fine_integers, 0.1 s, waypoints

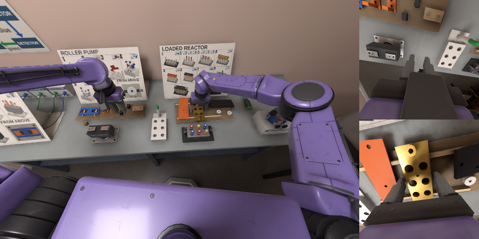R 558 -64 35, 0 0 -100, 17 -98 0, 72. L 425 308 162, 0 0 -100, 15 -99 0, 25. Base. Head 5 59. Camera 118 6 620, 52 5 -85, 9 -100 0
55809,-6425,3490,31268,2739,22,7200,42489,30785,16167,-31311,-2422,43,2504,0,0,0,878,10229

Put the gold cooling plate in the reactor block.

55760,-6482,3492,31268,2740,24,7200,42478,30782,16168,-31330,-2310,-77,2504,3,-2,-10,828,10149
